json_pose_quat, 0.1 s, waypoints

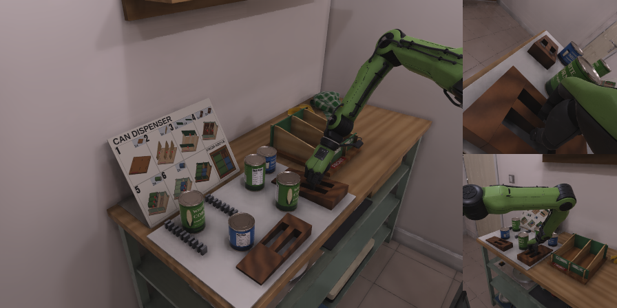R 361 -388 832, 9 -9 -99, 71 71 0, 3, tips 15 34 124, 16 60 125, 7 44 65, -10 37 60. Base. Camera 675 553 1541, -3 -86 -52, -100 4 -2
{"arm": {"position": [0.361, -0.388, 0.832], "rotation": [0.058, 0.381, 0.922, -0.023], "gripper": 0.003, "thumb": [0.015, 0.034, 0.124], "index": [0.016, 0.060, 0.125], "middle": [0.007, 0.044, 0.065], "ring": [-0.010, 0.037, 0.060]}, "base": [0.000, 0.000, 0.000]}

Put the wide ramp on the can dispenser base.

{"arm": {"position": [0.362, -0.389, 0.840], "rotation": [0.056, 0.381, 0.922, -0.026], "gripper": 0.000, "thumb": [0.020, 0.069, 0.106], "index": [0.023, 0.025, 0.106], "middle": [0.007, 0.044, 0.066]}}
